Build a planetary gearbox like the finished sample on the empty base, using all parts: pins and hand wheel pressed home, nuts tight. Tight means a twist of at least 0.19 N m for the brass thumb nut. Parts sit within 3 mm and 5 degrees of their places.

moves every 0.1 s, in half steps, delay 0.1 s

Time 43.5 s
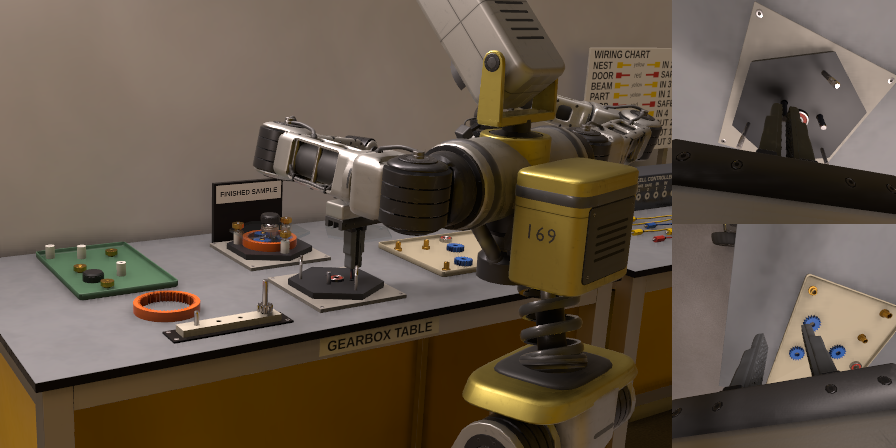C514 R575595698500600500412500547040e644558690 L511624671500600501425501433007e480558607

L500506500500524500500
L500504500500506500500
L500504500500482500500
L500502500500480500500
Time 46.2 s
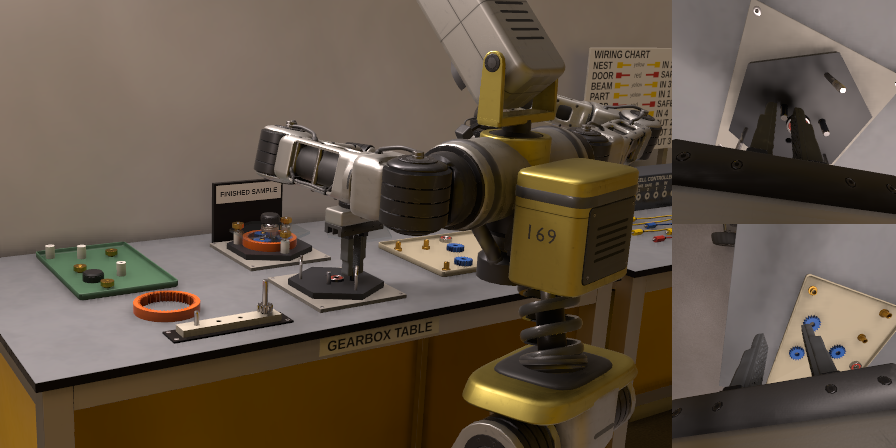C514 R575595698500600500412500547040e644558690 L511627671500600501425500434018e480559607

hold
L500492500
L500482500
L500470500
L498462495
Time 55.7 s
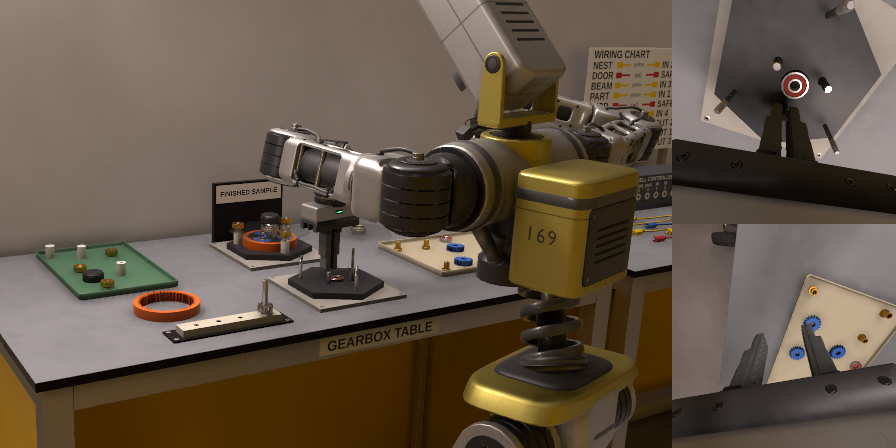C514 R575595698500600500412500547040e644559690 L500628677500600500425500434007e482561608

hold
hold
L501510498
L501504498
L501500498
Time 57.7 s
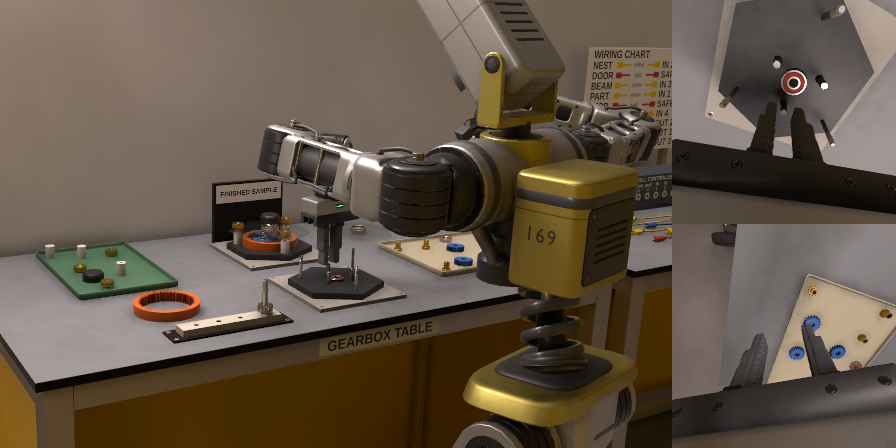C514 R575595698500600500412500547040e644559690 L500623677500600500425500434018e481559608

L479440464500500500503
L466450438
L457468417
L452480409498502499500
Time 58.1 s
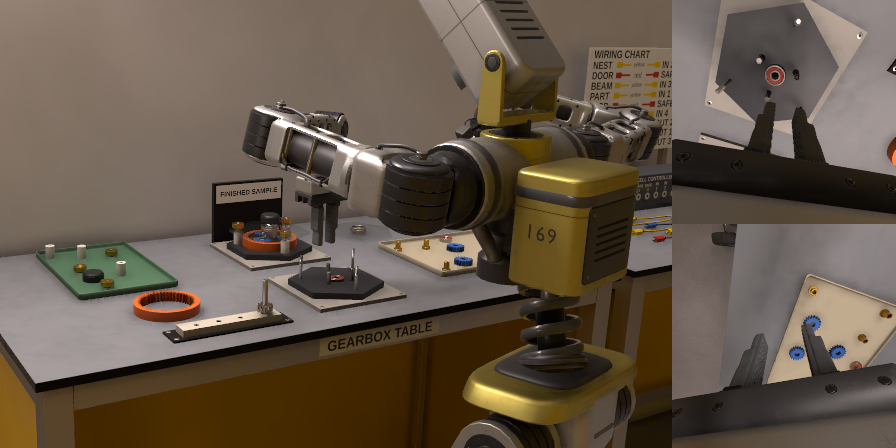C514 R575596698500600500412500547040e644558690 L494611667500600501425500434021e470550596

L452488407e440482415
L450494406
L451496404
L451502404
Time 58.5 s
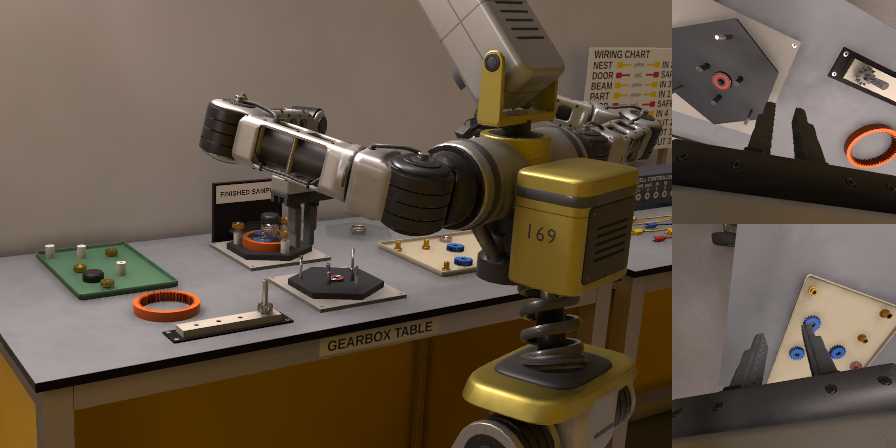C514 R575595698500600500412500547040e644558690 L484609647500600500424500434021e458547577

L452506409
L458514420
L467518436e485504432
L477524459498502499500
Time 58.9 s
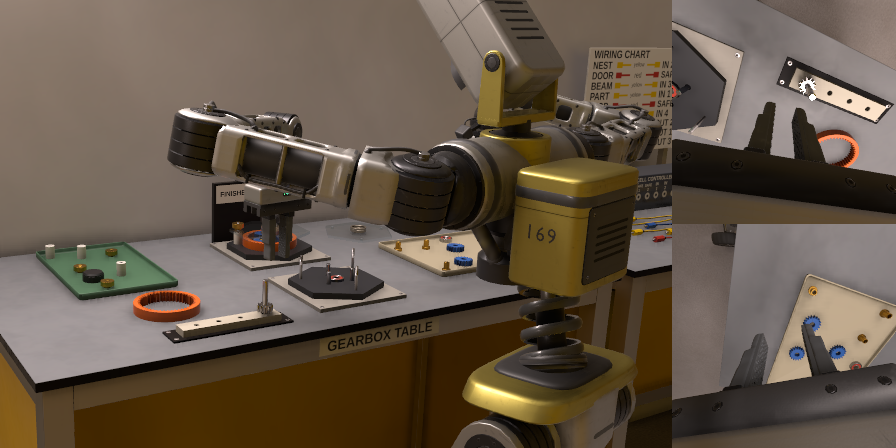C514 R575595698500600500412500547040e644558690 L475610628500600500424500435021e452549558

L487522478
L497516490
L499506497
hold
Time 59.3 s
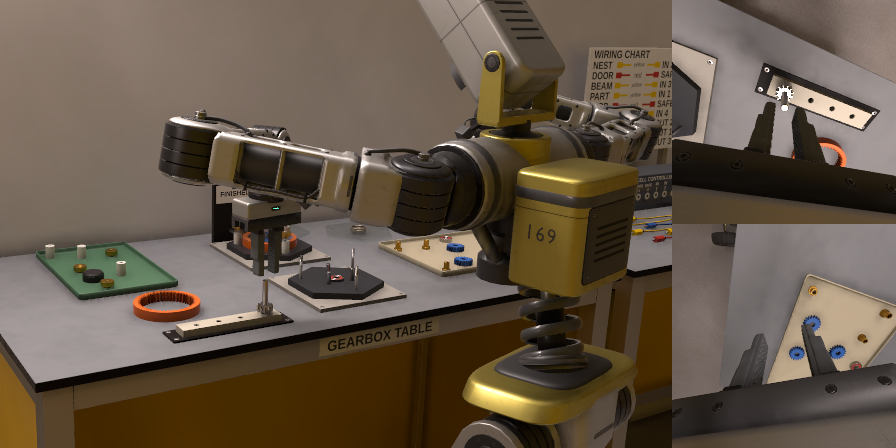C514 R575595698500600500412500547040e644558690 L473614624500600500424500435021e452550556

hold
L500506500
L500512500
L500518500
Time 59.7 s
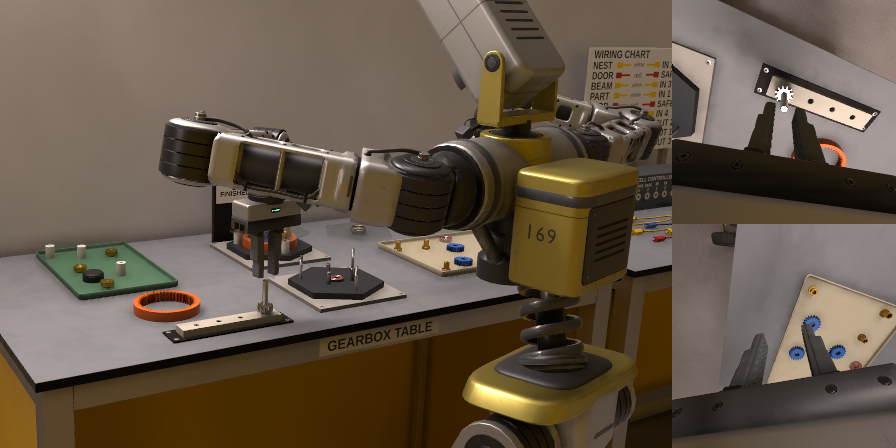C514 R575595698500600500412500547040e644558690 L473615624500600500424500435021e452551556

L500522500
L500524500
L500520500
L500512500
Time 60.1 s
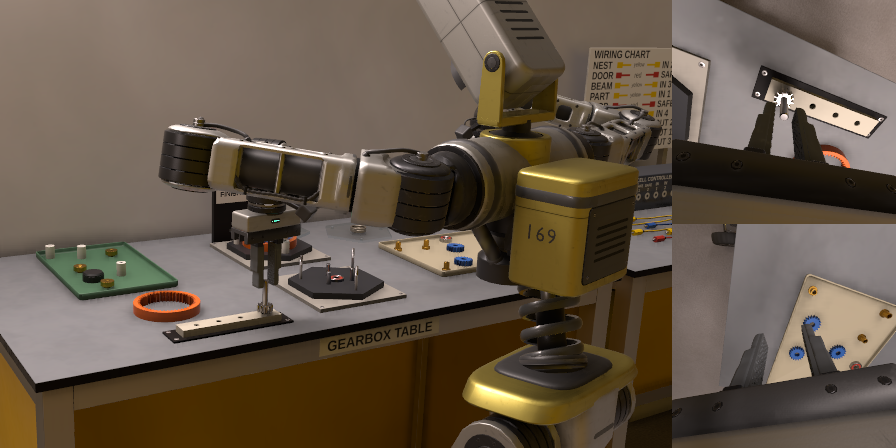C514 R575595698500600500412500547040e644558690 L472620624500600499424500435021e452553556

hold
hold
L500498500499500502479
hold
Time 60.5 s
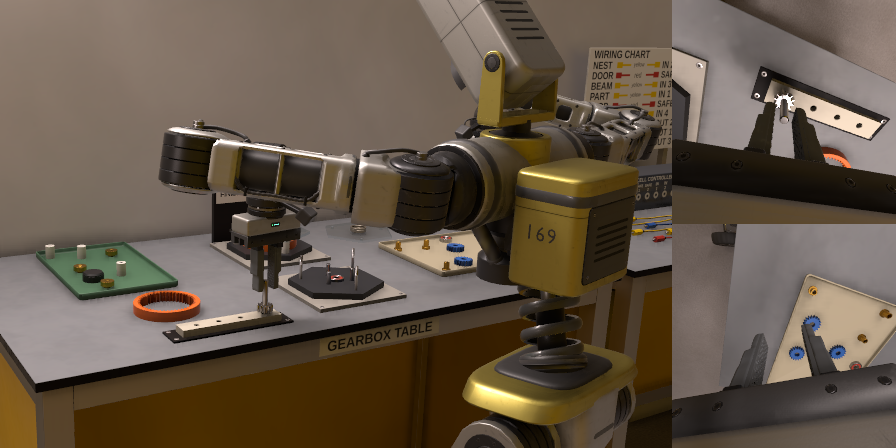C514 R575595698500600500412500547040e644558690 L472621624500600499424499435016e452553556

L500500500
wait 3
L500492500
L500484500
L500474500
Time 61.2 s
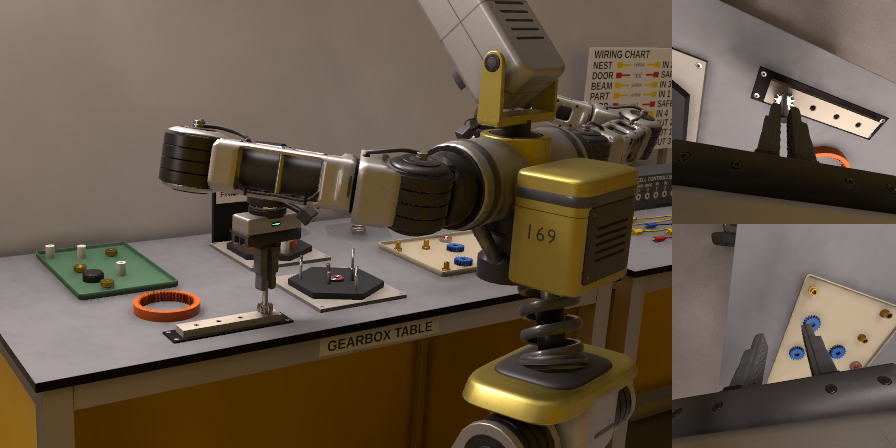C514 R575595698500600500412500547040e644558690 L473620624500600499424499435009e452553556

L500468500
L500460500
L503456503
L516454521500498500500
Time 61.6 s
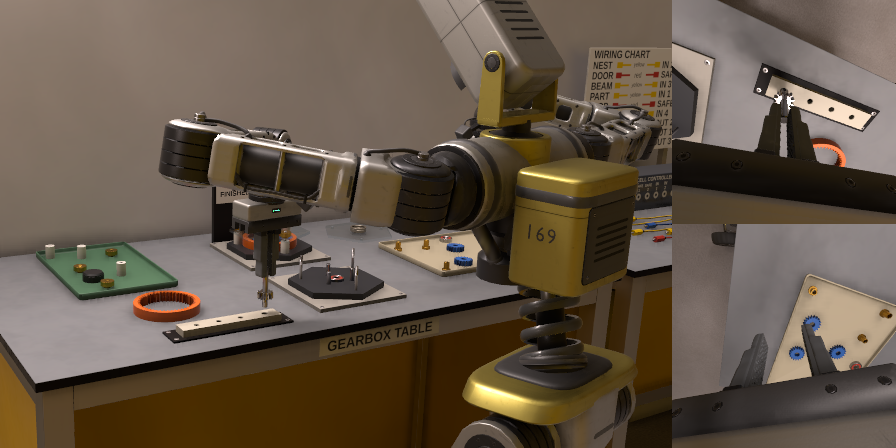C514 R575595698500600500412500547040e644558690 L473612624499600499424499435009e452549556

L530458544e512474547
L543468566500498500500e520474572
L552480578500496500500e526480583
L556490584
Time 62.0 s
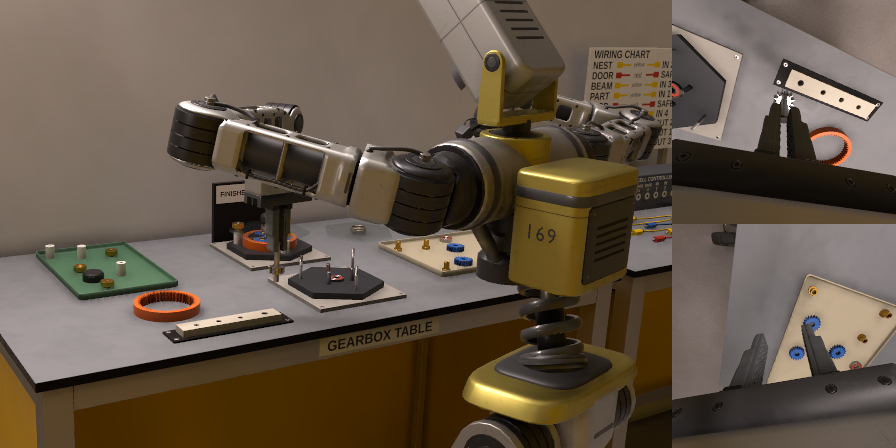C514 R575595698500600500412500547040e644558690 L480604635500600499425499434009e456544570

L555496585503496499500
L558500584
L558502584502496501500
L556510582
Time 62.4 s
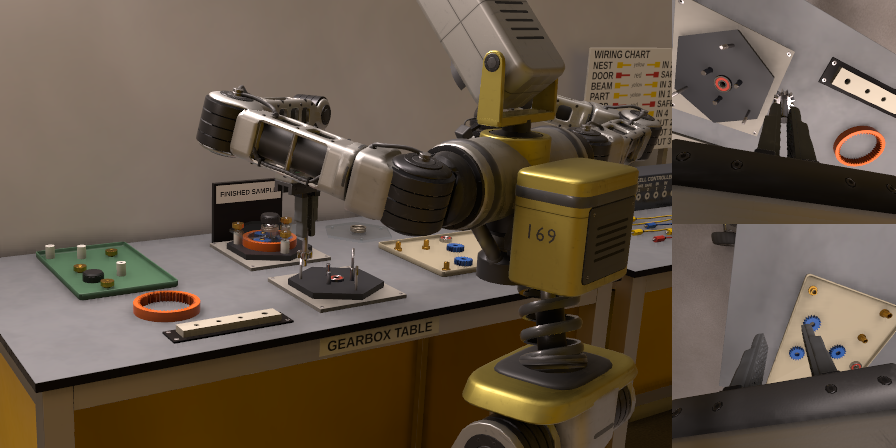C514 R575595698500600500412500547040e644558690 L492603653500600499427500432009e465545589

L552518578502498501500e557510573
L542528563503498499500e549516557
L531536548e539520543
L517536528500498500500
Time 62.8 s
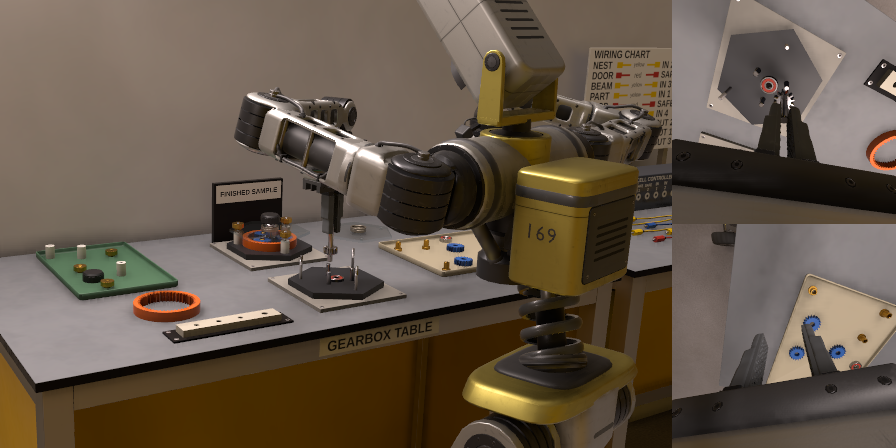C514 R575596698500600500412500547040e644558690 L502608668500600500428500431009e476549602

L506528513
L501518503
L500510500
hold
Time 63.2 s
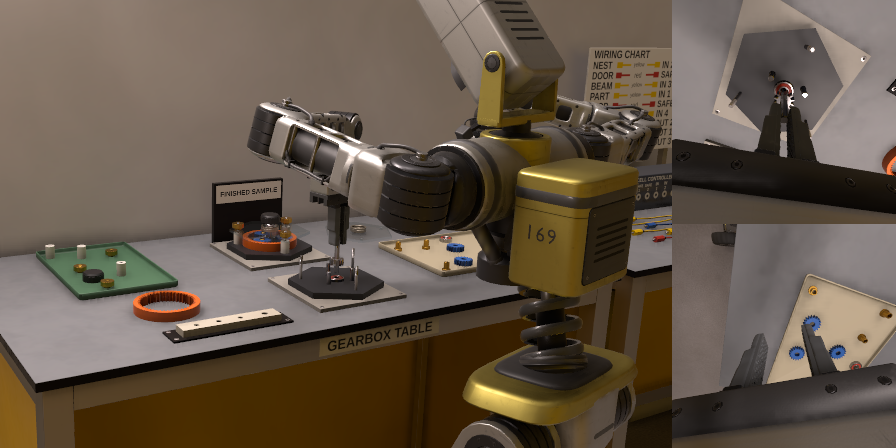C514 R575595698500600500412500547040e644558690 L503613671500600500429500430009e477551604

hold
hold
L500502500
L500506500
L500508500
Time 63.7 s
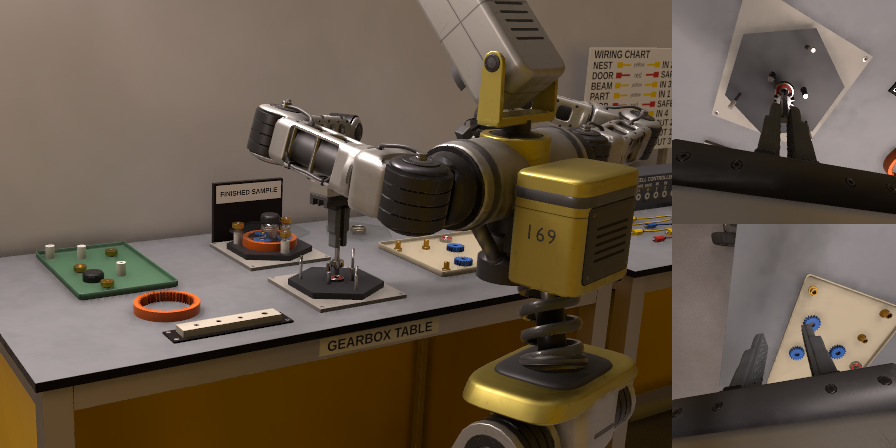C514 R575595698500600500412500547040e644558690 L503614671500600500429500430009e477551604

L501508498500502500500
L501508498500516500500
L500506500500526500500
L500504500500506500500
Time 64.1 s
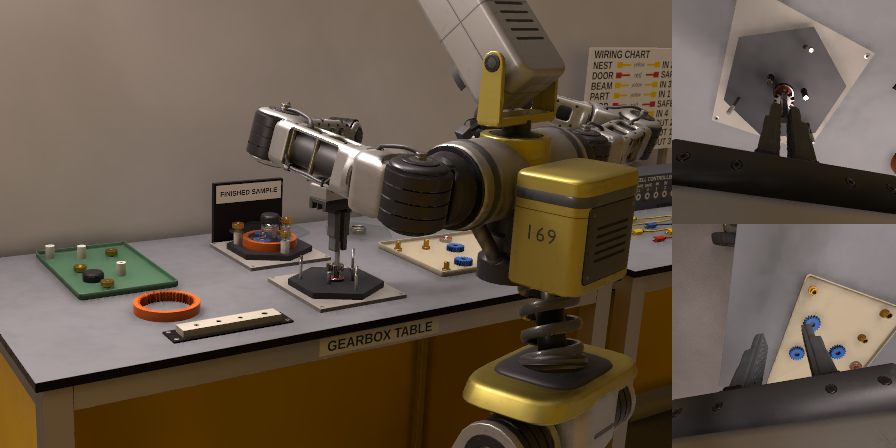C514 R575595698500600500412500547040e644558690 L504616671500600500423500436009e477552604

L500500500500480500500
L500500500500480500500
hold
hold
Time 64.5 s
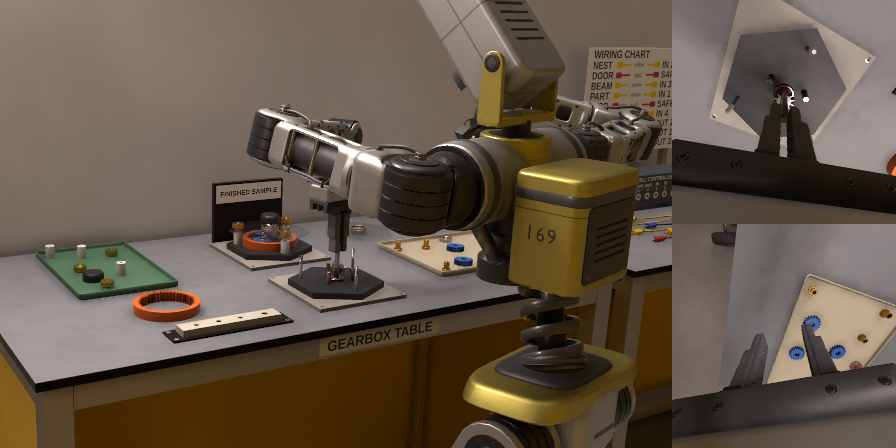C514 R575595698500600500412500547040e644558690 L504616671500600500428500430009e477553604

L500506500
L500512500
L500514500
L500510500
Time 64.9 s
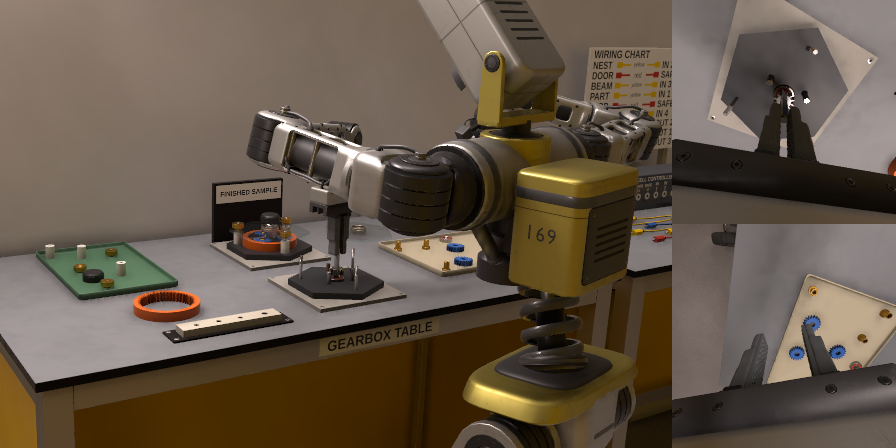C514 R575595698500600500412500547040e644558690 L503618671500600500428500430009e477554604

hold
L500502500
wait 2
L500500500500500500511
hold
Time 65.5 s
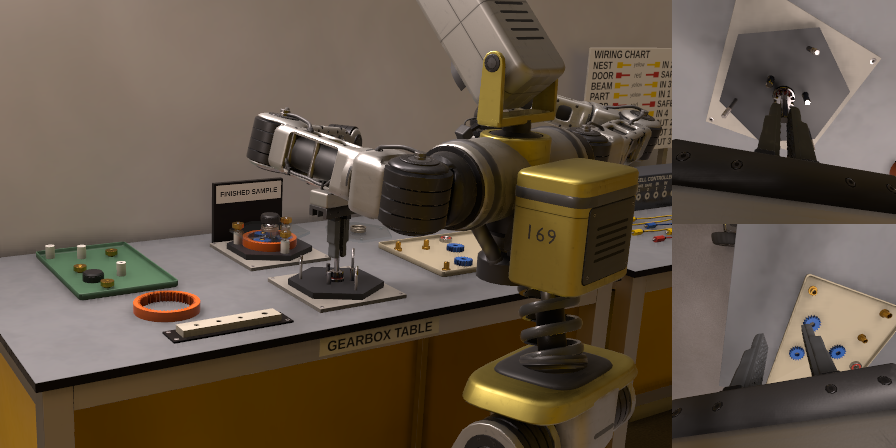C514 R575595698500600500412500547040e644558690 L504619671500600500428500430009e477554605

hold
hold
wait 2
R487510506500488500500 L500490500
R472520513500476500481 L500476500
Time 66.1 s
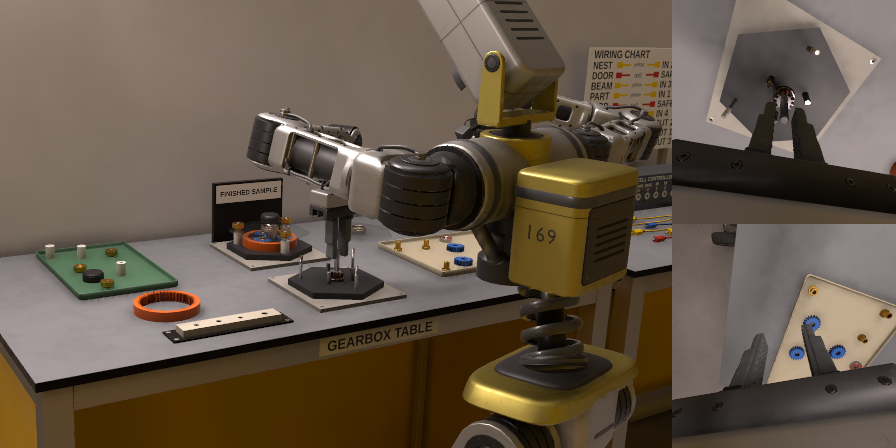C514 R574596698500600500410500544040e643559690 L504618671500600500428500430020e477554605

R462526515500470500500 L500464500
R461528517500466500500 L498456495e497470492
R464534516500464500500 L488452476
R470540512500464500500 L476452452
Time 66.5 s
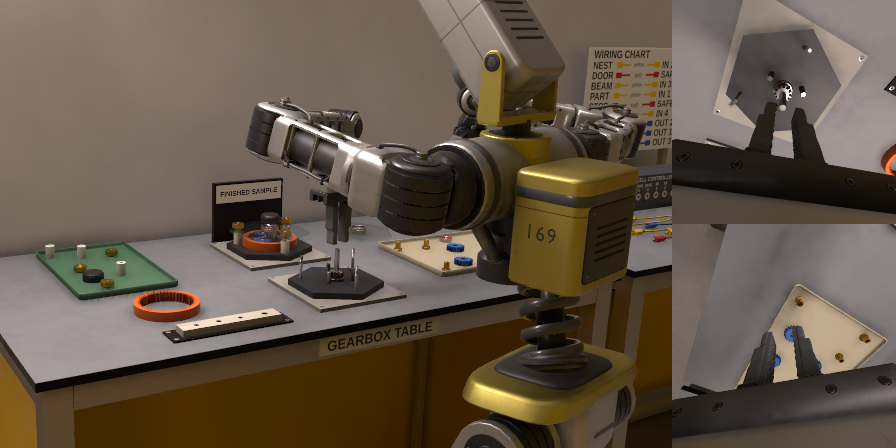C514 R566603702501600500402501521021e636559694 L503609669500600500428500430020e475548602

R476546508502464501500 L465462429
R483548506502464501500 L458474415
R487550506500464500500 L456484408e443482414
R490552505499466502500e494504504 L454488407
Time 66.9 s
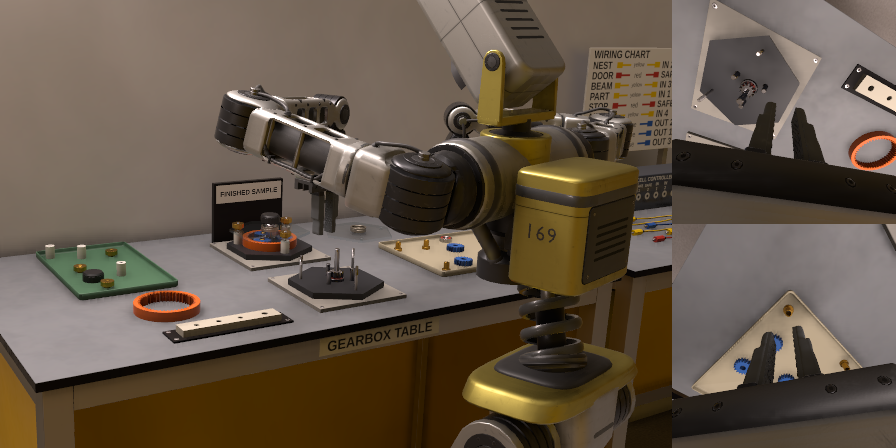C514 R562612703501600500400501497021e634560696 L495603654500600500428500430020e466545591

R495552502499466502500 L455490406
R497550501500466500500 L455492406
R498546499500468500500 L455494406
R497536501502476501500 L454492407
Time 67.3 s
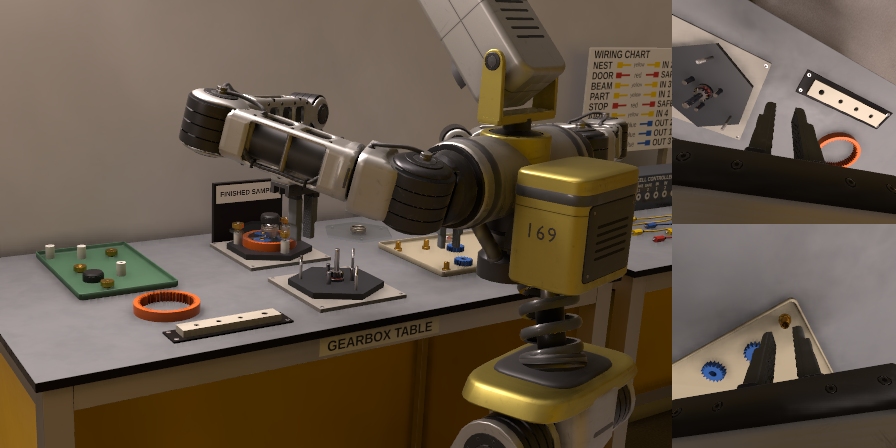C514 R561624704500600500405500469021e632563697 L485601631500600500428500430020e455543566

R500520500502486501500 L454492407
R500506500500496500500 L455492406
L455492406500500500500e499508390
L454492407e506512389
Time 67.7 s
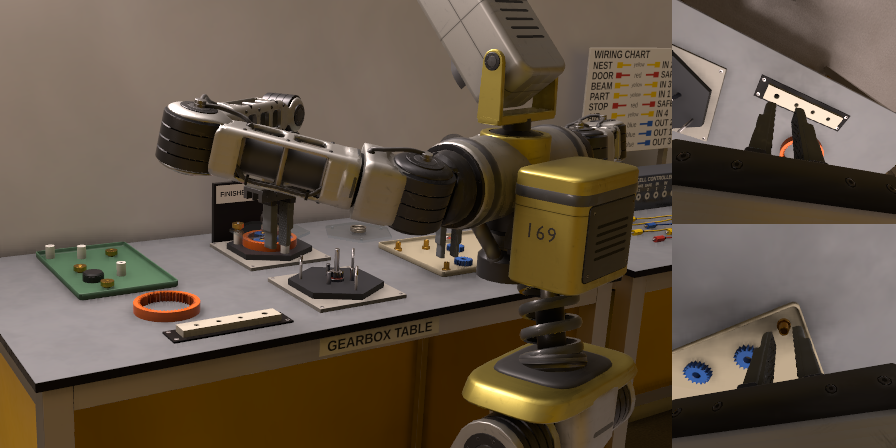C514 R561627704500600500407500463021e632564697 L475599611500600501428500430020e452545542

L454492407e514518392
L454492407e521522395
L456492408e528524404
L457492411e534524410
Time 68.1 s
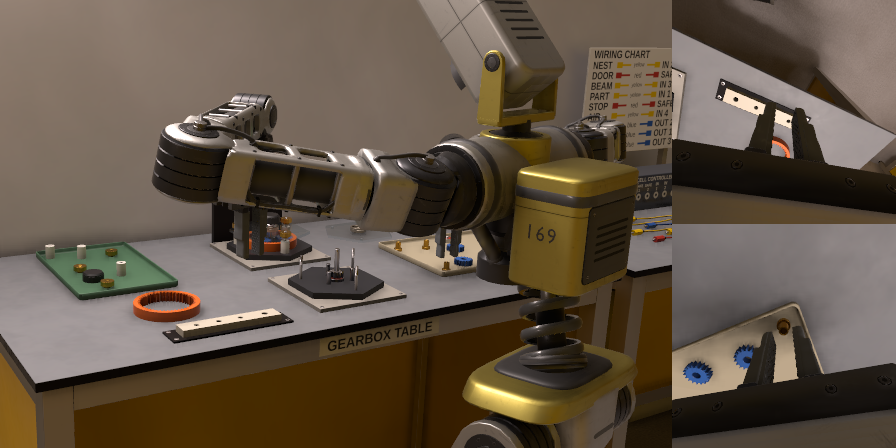C514 R560626704500600500407500464021e632564697 L466597591500600501428501430020e457550519

L462494421
L469494435
L476496452
L482498468
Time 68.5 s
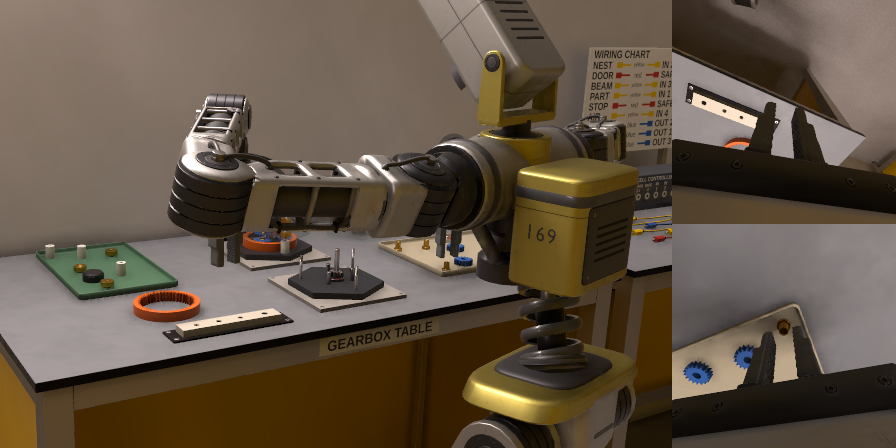C514 R561626704500600500407500464021e632564697 L459596577500600501428501430020e464555505

L491498484
hold
L499500502
hold
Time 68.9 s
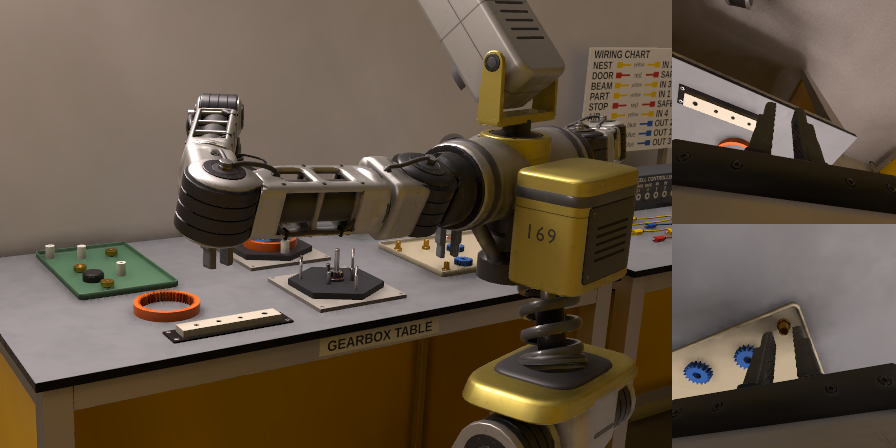C514 R561626704500600500407500464021e632564697 L458596575500600500428500430020e465555504

hold
hold
R500504500
R502510501
R503516499
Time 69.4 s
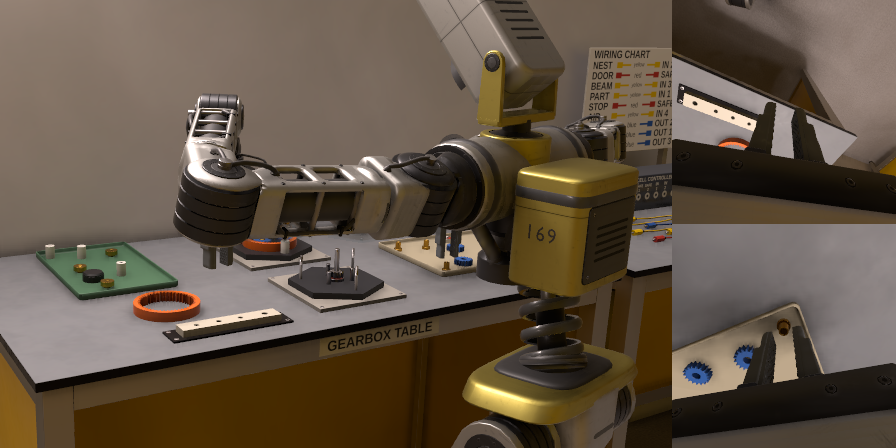C514 R561627704500600500407500464021e632564697 L458596575500600500428500430020e465555504

R501518498
R498518499
R500516500
hold
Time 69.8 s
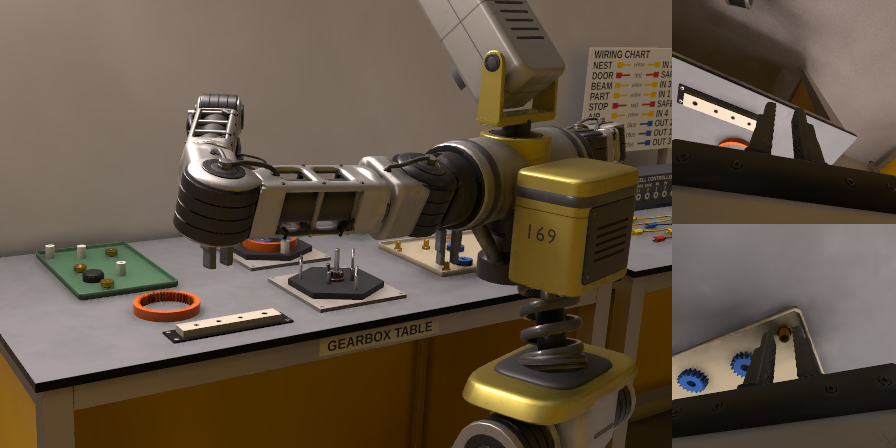C514 R561631704500600500407500464021e632565697 L458596575500600500428500430020e465555504

R500502500
hold
R500500500500498500479
R500500500
R500500500500500500500
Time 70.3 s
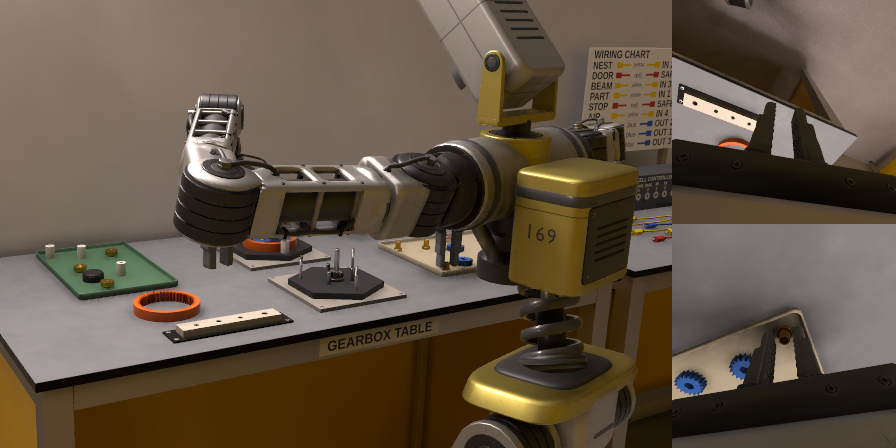C514 R561631704500600500407500463011e632565697 L458596575500600500428500430020e465555504

hold
hold
hold
R500484500
R496468499500498500500
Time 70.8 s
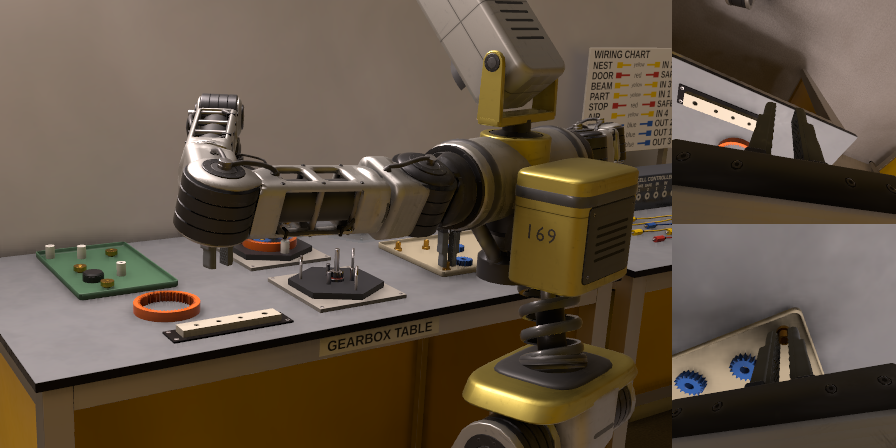C514 R561630704500600500407500463011e632565697 L458596575500600500428500430020e465555504

R479456488500486500500
R457452473500474500500e464488516
R437458459500466500500e442486523
R424470452500462500500
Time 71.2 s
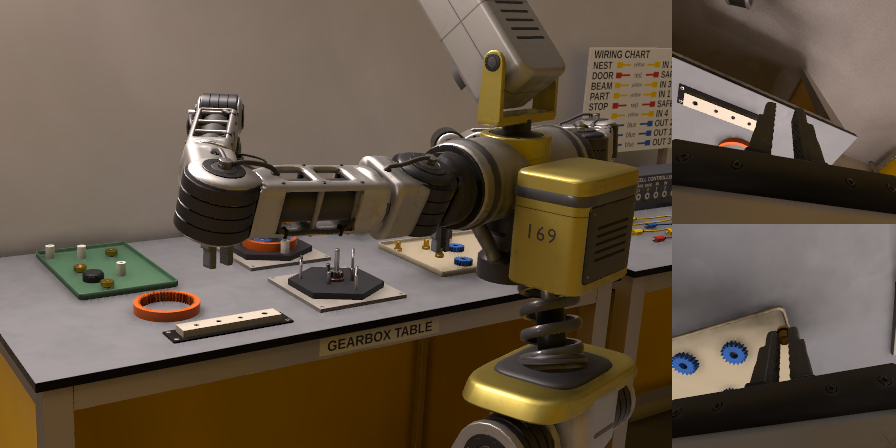C514 R553621698500600500414500448011e625562699 L458596575500600500428500430020e465555504

R419478450500462500500
R417482449500462500500
R416484446499462502500
R418488447499462502500
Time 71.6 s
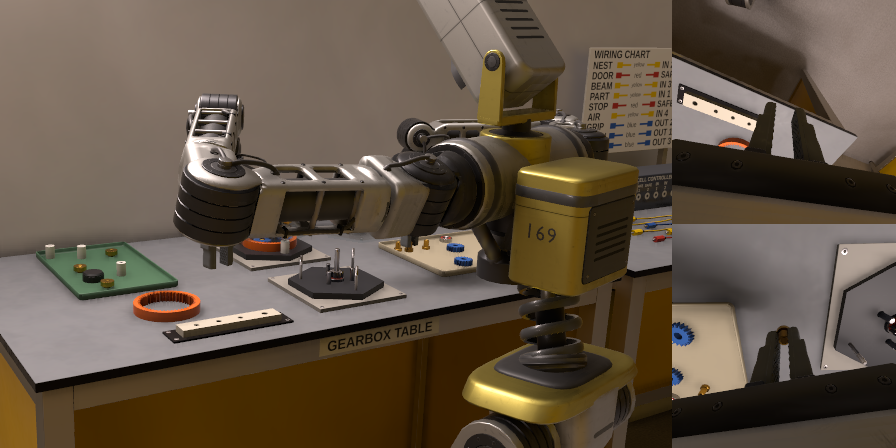C514 R535617687500600500433500426011e605562703 L458596575500600500428500430020e465555504

R418490447499462502500
R418494447500462500500e404492493
R424502452500464500500
R435510458499468502500
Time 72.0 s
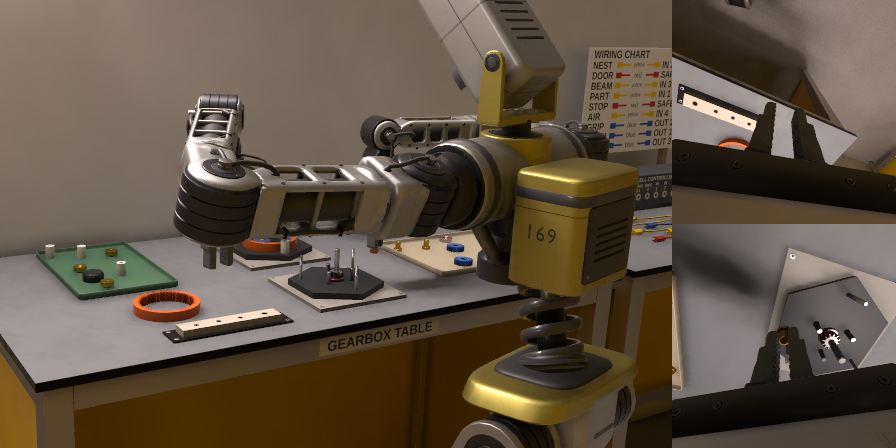C514 R518616675500600500456500410011e585561701 L458596575500600500428500430020e465556504

R456518470499476502500
R474522484500484500500
R490518494
R498510499
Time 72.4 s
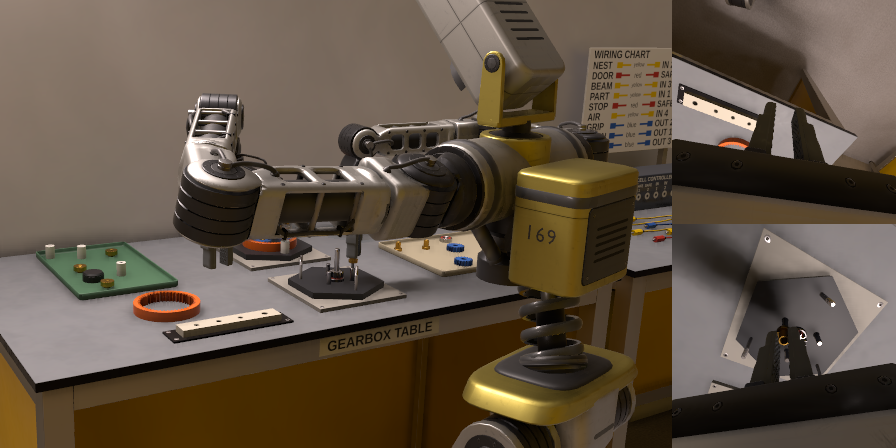C514 R511620671500600500468500405011e577563699 L458596575500600500428500430020e465555504

R502504501499500502500
hold
hold
hold
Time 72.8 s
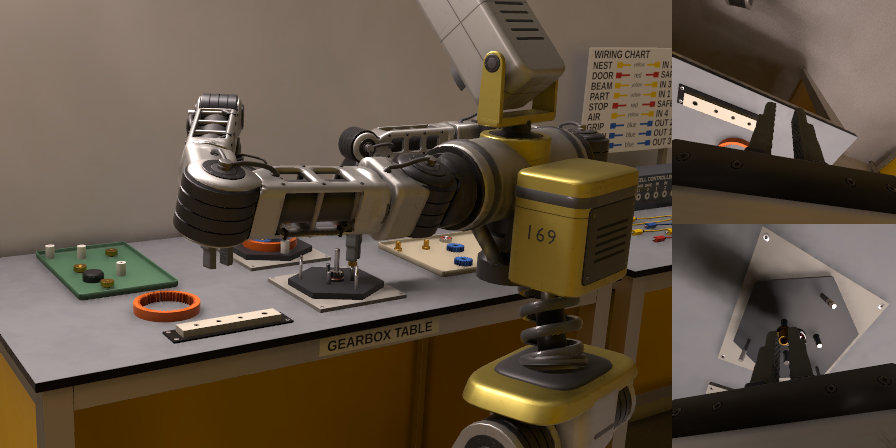C514 R511620671499600499468499405011e578563699 L458596575500600500428500430020e465555504

R500502500
R498506499499500497500
R498508499
R500506500500502500500
R502506501500516500500
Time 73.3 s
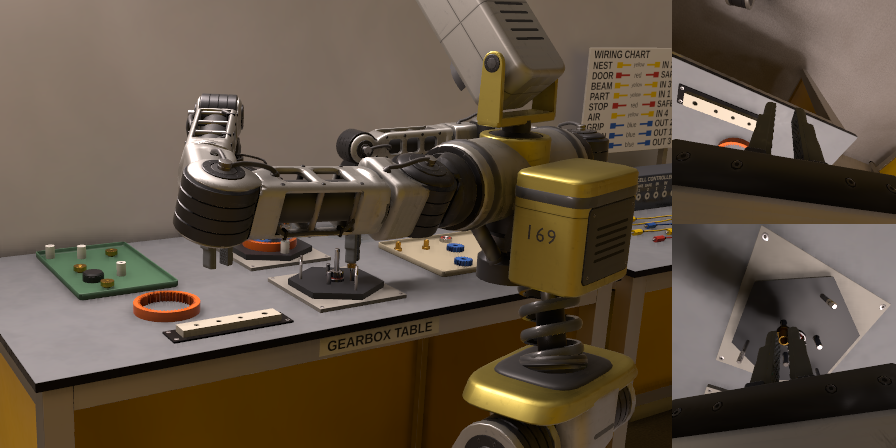C514 R511621671500600499468499405011e577564699 L458596575500600500428500430020e465555504

R502506501500524500500
R500506500500504500500
R500504500500480500500
R500500500500482500500
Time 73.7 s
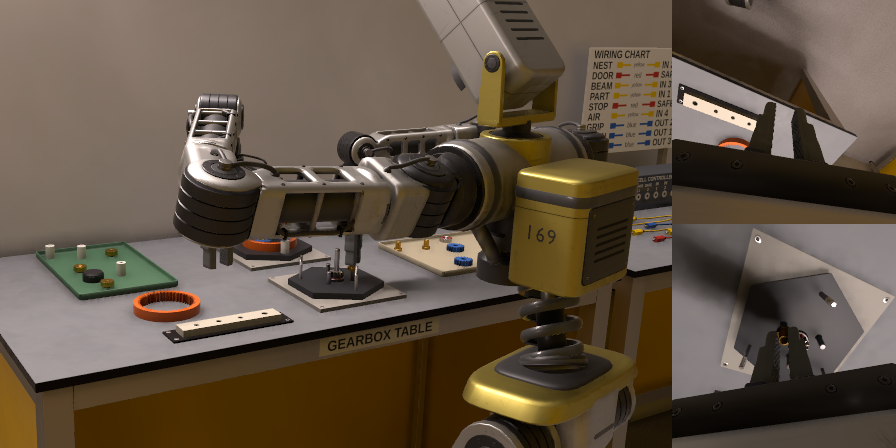C514 R511622671500600499465499406011e578565699 L458596575500600500428500430020e465555504

hold
R500500500500498500500
R500500500
hold
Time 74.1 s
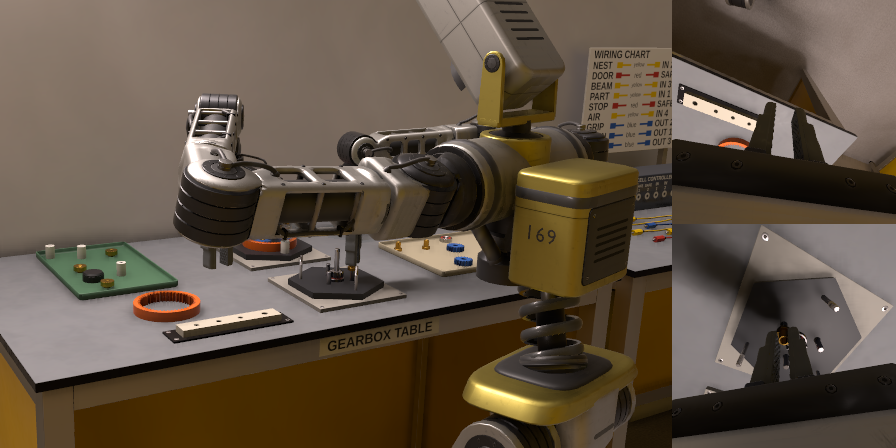C514 R511622671500600499469499405011e578565699 L458596575500600500428500430020e465555504

R500502500
R500512500
R500524500
R500524500
R500518500
